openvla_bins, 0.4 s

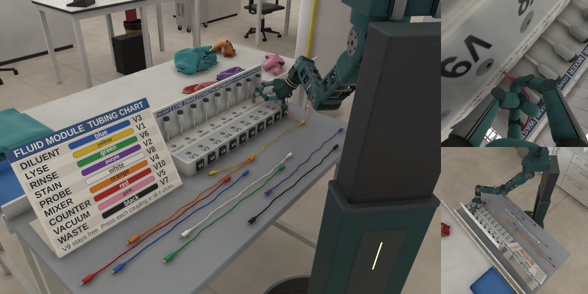R 150 -219 1561, -90 20 38, -39 -78 -49, 14, tips 0 30 107, 9 5 148, -5 3 147. Base. Camera 1625, 0 -84 -54

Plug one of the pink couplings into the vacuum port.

129 136 133 128 128 128 29 128 128 128 128 128 128 128 128 128 128 128 128
